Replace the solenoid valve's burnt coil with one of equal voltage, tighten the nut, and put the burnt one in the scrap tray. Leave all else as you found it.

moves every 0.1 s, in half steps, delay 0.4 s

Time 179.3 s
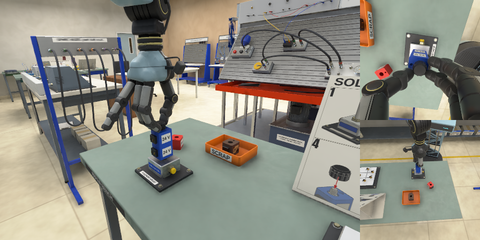C519 R484539379499600500431499427022t500475676i530524678m500520679r470625657e439445275

Ri500495500
Rt500501500i500494500
R500500500i500494500
Ri500498500
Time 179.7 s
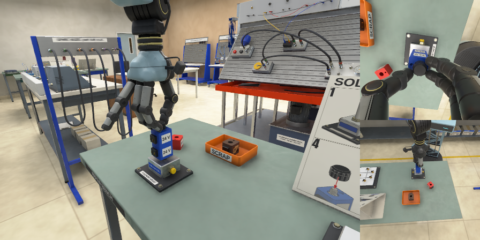C519 R484539379499600500431499428024t500474676i530519678m500521678r470625657e439445275

Rt500510497i500493497m500493498r500498502
Rt500520492i500486493m500485494r500495505
Rt500526489i500481491m500480492r500493506
Rt500521491i500484493m500483494r500492507
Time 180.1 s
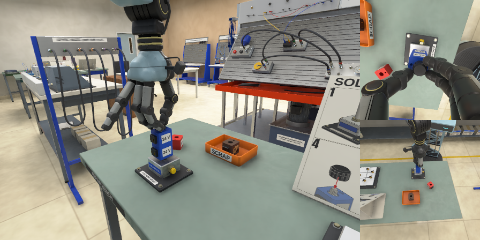C519 R484539379499600500431499428024t500474676i530514679m500521678r470625657e439445275

Rt500521491i500484493m500482494r500492506
R501498498r500492506
Rr500492506
Rt500522491i500483493m500481493r500492505
R501498498500504500500t500527488i500480491m500478491
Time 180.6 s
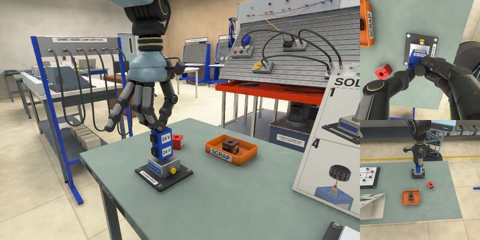C519 R484539379499600500431499428018t500478675i530511677m500519677r470620662e439445275

R502498499500518500500t500529486i500478489m500475489r500498501
R502500501500538500500m500476489r500496502e494486507
R504500501499558498500r500495503
R506500500498570499500e490470516
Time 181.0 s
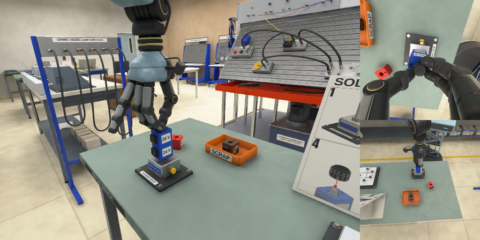C519 R484539379499600500431499428018t500478675i530511677m500519678r470609670e439445275

R506498500500576500500r500496502
R507500498500576500500
R507500498500576500500e485468519
R505500495500576500500r500498501
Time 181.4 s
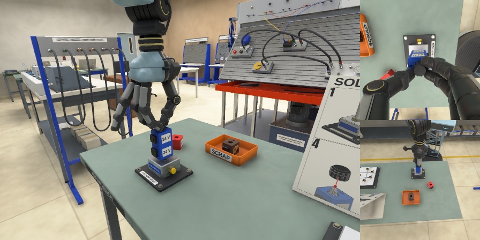C519 R484539379499600500416499447017t500478675i530510677m500518677r470603673e438442277

R505500495500576500500e485470519
R505500495498576499500
R506500493498576499500e484468521
R504500493500576500500e483470518
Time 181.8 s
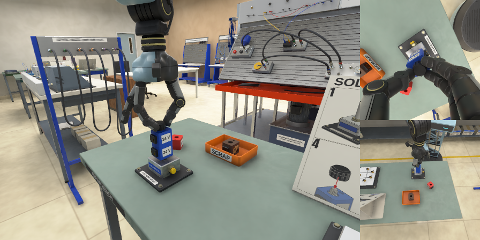C519 R485539380499600500400499498017t500478675i530511677m500518677r470599675e436436281

R504500491500576500500e482470520
R502500492500576500500e481468524
R502500492498576499500e481468524
R500500492500576500500
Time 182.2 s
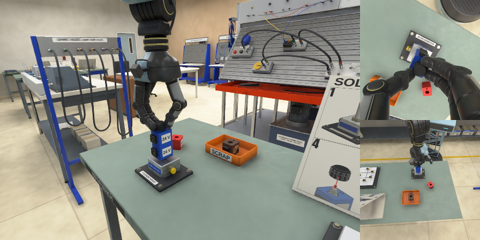C519 R486539379499600501410499544017t500478675i530511677m500518677r470598675e433429286

R498500491500576500500
R496500491500576500500
R496500493500576500500e481472526
R496498493500576500500
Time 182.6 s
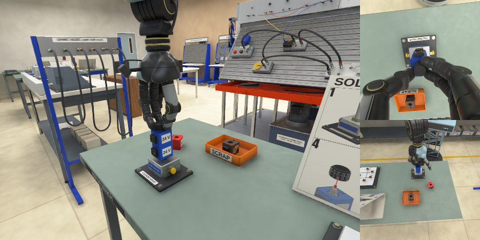C519 R488540378500600501452499588017t500478675i530511677m500518677r470598675e429423290

R495500495499576502500
R493500494499574502500
R493500496500574500500e478476527
R493500496498576499500e480476530
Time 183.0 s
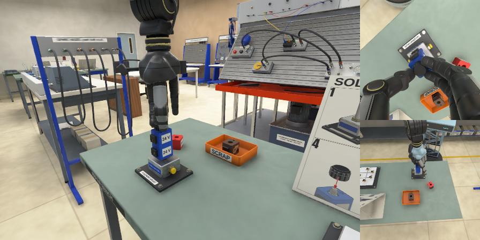C519 R488540377501600501505499600017t500478675i530511677m500518677r470598675e425417296

R492500498500576500500e480476530
R492500498500576500500e479476532
R490500499500576500500e479480532
R492500500500576500500
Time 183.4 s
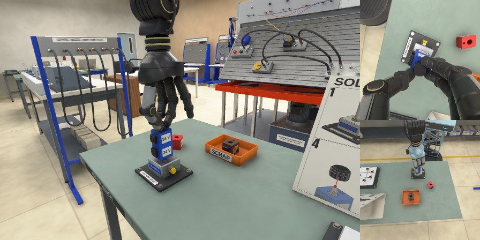C519 R487540375501600501556499583017t500478675i530511677m500518677r470598675e421411301

R491500502500574500500
R491500502500574500500
R491500504500576500500
R493500504500576500500e486488529
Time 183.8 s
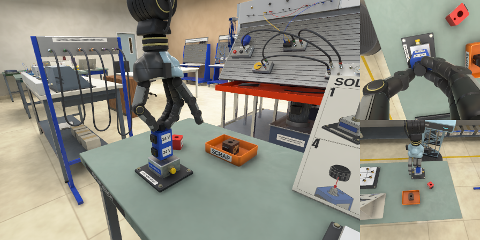C519 R486540375501600500591499541017t500478675i530511677m500518677r470598675e417407307

R492500506499576502500
R492500506500576500500
R494500507500576500500
R494500507500574500500
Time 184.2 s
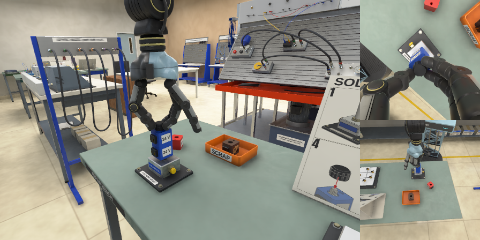C519 R485540374501600500599499488017t500478675i530511677m500518677r470598675e412403315

R496500507500574500500e489492526
R498500506500576500500
R498500506500576500500
R500500506500576500500i500480490m500475489r500499500
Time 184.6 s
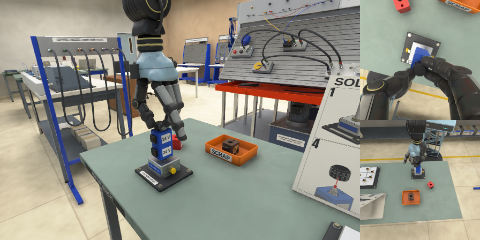C519 R484540375501600499583499444017t500479675i530511677m500518677r470598675e409400321

R500500506500576500500
R501498504500576500500
R503498505500576500500r500498501e489498524
R503500505500576500500
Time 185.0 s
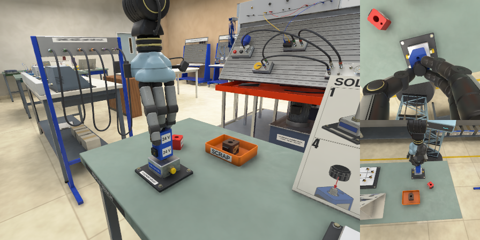C519 R483540376500600499535499406017t500478675i530511677m500518677r470598675e406399327

R503500505501576498500
R503500505501570498500
R503500503500556500500
R504500501500538500500
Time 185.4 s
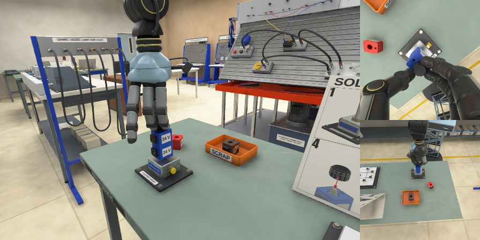C519 R483540378499600499481499402017t500478675i530511677m500518677r470597676e404398333

R502500499500518500500
hold
R501500498t500526488i500482492m500477490r500499500
Rt500529486i500480490m500475488
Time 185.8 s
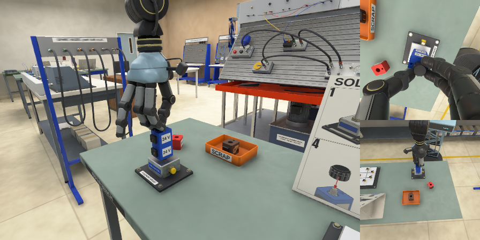C519 R483540379499600500437499422017t500478675i530511677m500518677r470595677e402398339

Rt500518493i500487495m500484494
Rt500503499i500498499m500497499r500501500
Rt500499500i500501500m500501500
hold
Rt500500499i500501500
